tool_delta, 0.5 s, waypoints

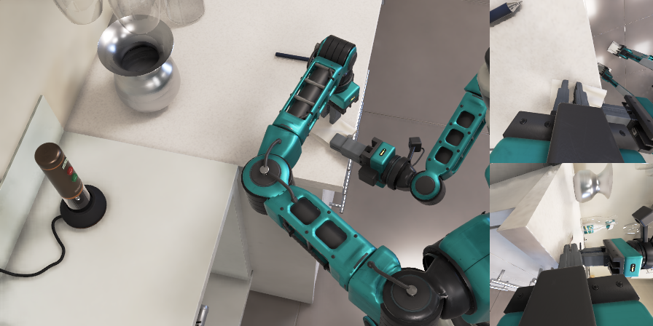R 117 1245 688, -79 14 60, -11 -99 9, 2. L 106 1245 761, 0 100 0, 72 0 -69, 14. Camera 2168, -6 89 46, 100 6 0

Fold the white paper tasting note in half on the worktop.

R500504500500500500515 L500500504500500500499
